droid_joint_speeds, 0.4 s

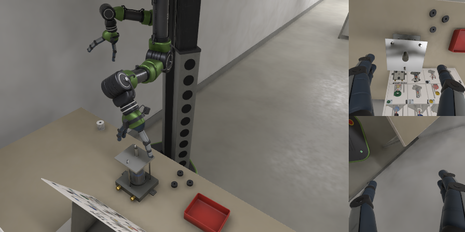R joints 0 -40 142 0 -111 0, 270 -220 272, 52 0 -85, 85 0 52, 126, tips 0 -75 146, 12 74 147, -12 74 147. L joints 46 -6 110 -38 -91 -111, 286 528 227, 0 1 -100, -49 87 0, 126, tips 0 75 145, 12 -75 147, -12 -74 146. Torso joints 816. Base. Camera 442 1222 882, -33 -73 -59, -92 38 4

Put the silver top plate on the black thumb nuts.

[0.00, 0.00, 0.00, 0.00, 0.00, 0.00, 0.00, 0.000, 0.000, 0.000, 0.000, 0.000, 0.000, 0.000, 0.000, 0.000, -0.01, 0.01, -0.01, -0.02, -0.01, 0.02, 0.00, 0.000, 0.000, 0.000, 0.000, 0.000, 0.000, 0.000, 0.000, 0.000, 0.000, 0.000, 0.000, 0.000]
